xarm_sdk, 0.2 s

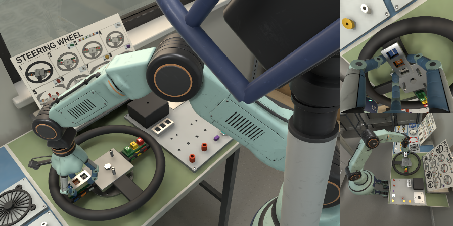R 490 297 76, 0 0 -100, 44 -90 0, 50, tips 0 -32 146, 30 18 147, -28 14 146. Base. Camera -84 494 823, 51 -53 -68, -75 -66 -5
arm.set_servo_cartesian([489.9, 296.7, 75.8, -179.9, 0.1, 26.3])
arm.set_gripper_position(297)
arm.move_thumb(0.0, -32.2, 146.3)
arm.move_index(30.2, 17.9, 147.2)
arm.move_middle(-27.8, 14.2, 146.2)
base.move(0.0, 0.0, 0.0)

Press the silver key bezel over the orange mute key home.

arm.set_servo_cartesian([490.9, 296.7, 74.8, -179.9, 0.1, 26.3])
arm.set_gripper_position(291)
arm.move_thumb(0.0, -33.2, 146.3)
arm.move_index(27.9, 16.7, 146.9)
arm.move_middle(-27.3, 15.2, 146.1)
base.move(0.0, -0.1, 0.0)
